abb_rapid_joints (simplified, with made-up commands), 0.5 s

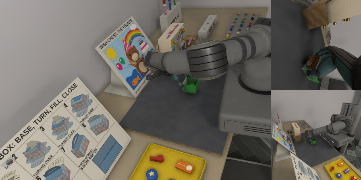R joints -63 76 -68 113 35 66 62, 337 -65 48, -46 4 -88, -10 -100 0, 48, tips 13 9 104, 17 69 105, 3 69 105. Torso joints 577. Base. Camera 119 723 677, 41 -68 -61, -91 -37 -19
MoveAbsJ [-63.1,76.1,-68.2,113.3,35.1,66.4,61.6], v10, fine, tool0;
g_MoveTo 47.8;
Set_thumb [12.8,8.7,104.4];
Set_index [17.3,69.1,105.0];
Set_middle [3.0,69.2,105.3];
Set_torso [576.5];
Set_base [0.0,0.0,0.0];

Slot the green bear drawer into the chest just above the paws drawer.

MoveAbsJ [-70.5,71.7,-74.1,113.9,29.0,60.5,50.3], v150, fine, tool0;
g_MoveTo 32.8;
Set_thumb [12.9,19.1,103.4];
Set_index [17.0,63.3,104.6];
Set_middle [3.2,64.4,104.5];
Set_torso [575.4];
